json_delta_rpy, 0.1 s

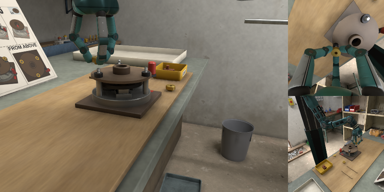R 440 317 135, 0 0 -100, -85 -53 0, 22, tips 0 -20 152, 17 10 152, -16 9 152. Base. Camera 21 681 237, 58 -74 -34, -78 -62 2

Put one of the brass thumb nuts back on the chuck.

{"arm": {"position": {"x": 0.0, "y": 0.0, "z": -2.2}, "grip": 0.05}}
